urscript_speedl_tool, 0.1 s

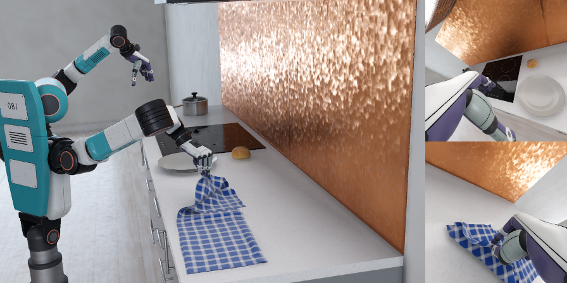R -55 602 1797, 10 99 -6, 85 -12 -51, 0, tips 12 43 120, 17 54 121, 7 33 70, -8 29 64, -17 31 57. L -310 301 2175, 0 100 0, -56 0 -83, 93, tips 15 10 122, 21 -103 119, 4 -105 123, -13 -106 119, -28 -102 98. Camera 1615, -1 26 97, 100 5 0

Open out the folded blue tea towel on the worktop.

speedl(in_tool([0.017, -0.179, 0.010, -0.29, -0.01, 0.09]), a=5) # right
rq_move(255) # right
set_thumb([0.000, 0.000, 0.000]) # right
set_index([0.000, 0.000, 0.000]) # right
set_middle([0.000, 0.000, 0.000]) # right
set_ring([0.000, 0.000, 0.000]) # right
set_little([0.000, 0.000, 0.000]) # right
speedl(in_tool([0.000, 0.000, 0.000, 0.00, 0.00, 0.00]), a=5) # left
rq_move(0) # left
set_thumb([0.000, 0.000, 0.000]) # left
set_index([0.000, 0.000, 0.000]) # left
set_middle([0.000, 0.000, 0.000]) # left
set_ring([0.000, 0.000, 0.000]) # left
set_little([0.000, 0.000, 0.000]) # left
